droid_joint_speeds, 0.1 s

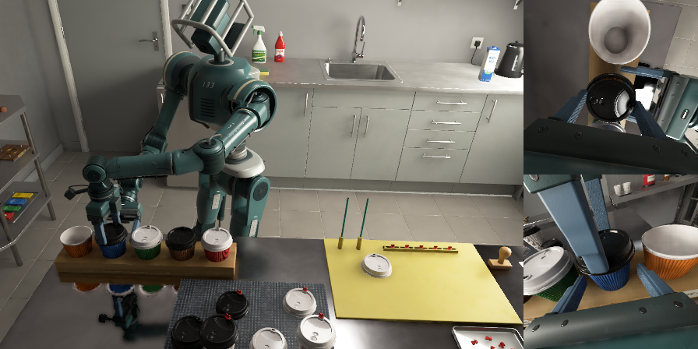R joints 36 -9 -48 65 21 -28 0, 575 194 69, 62 69 -38, 74 -67 0, 89. L joints 83 28 -85 61 -96 88 -17, 595 214 123, 0 0 -100, -75 -66 0, 81. Torso joints 502. Base. Camera 892 1204 898, -57 -63 -52, -75 66 3

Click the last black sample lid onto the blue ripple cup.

[-0.31, 0.31, 0.07, 0.88, -0.14, -0.44, 0.11, 0.19, 0.00, 0.00, 0.00, 0.00, 0.00, 0.00, 0.00, 0.34, 0.000, 0.000, 0.000, 0.00]
